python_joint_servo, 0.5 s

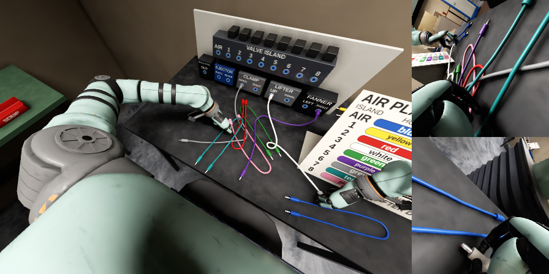R joints 92 74 -123 113 -60 52 29, 331 -255 11, 20 18 -96, -86 50 -9, 2, tips 14 28 90, 15 48 92, 5 38 53. L joints 48 63 -63 109 107 -47 -51, 419 150 4, 24 -9 -97, 16 99 -5, 9, tips 15 -24 91, 15 -55 92, 5 -37 62. Torso joints 275. Base. Head 30 56. Camera 101 35 535, 40 28 -87, 50 -87 -5
right.servo_j([1.607, 1.300, -2.153, 1.971, -1.040, 0.913, 0.501])
right.gripper.move(0.002)
right.move_thumb(0.014, 0.028, 0.090)
right.move_index(0.015, 0.048, 0.092)
right.move_middle(0.005, 0.038, 0.053)
left.servo_j([0.836, 1.102, -1.102, 1.898, 1.864, -0.818, -0.897])
left.gripper.move(0.009)
left.move_thumb(0.015, -0.024, 0.091)
left.move_index(0.015, -0.055, 0.092)
left.move_middle(0.005, -0.037, 0.062)
torso.move(0.275)
base.move(0.000, 0.000, 0.000)
head.move(0.522, 0.977)

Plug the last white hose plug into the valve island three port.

right.servo_j([1.607, 1.300, -2.152, 1.970, -1.040, 0.913, 0.500])
right.gripper.move(0.000)
right.move_thumb(0.017, 0.045, 0.081)
right.move_index(0.018, 0.033, 0.082)
left.servo_j([0.833, 1.096, -1.104, 1.891, 1.859, -0.815, -0.902])
left.move_thumb(0.015, -0.024, 0.090)
left.move_index(0.015, -0.055, 0.091)
